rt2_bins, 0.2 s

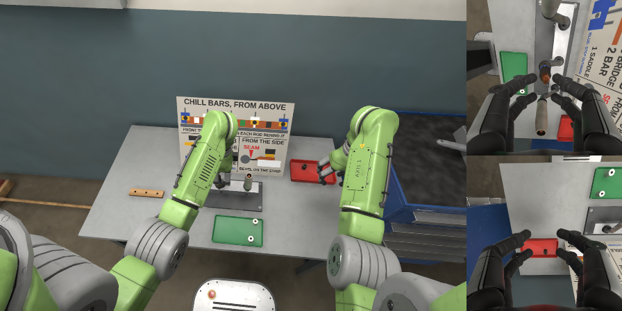R 473 -288 1024, 0 0 -100, -1 100 0, 40, tips 18 -28 147, 18 28 147, -18 28 146, -18 -28 146. L 477 73 981, 0 1 -100, 100 4 0, 23, tips 19 20 147, 18 -20 147, -18 -20 146, -18 20 146. Base. Head 5 55. Camera 105 5 1641, 57 5 -82, 9 -100 0

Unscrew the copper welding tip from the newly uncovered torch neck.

0 128 128 128 128 128 128 174 128 128 128 128 128 128 128 128 128 128 128 128 126 128 128 128 128 100 207 128 128 128 128 128 128 128 128 128 128 128 128 128 128 128 128 128
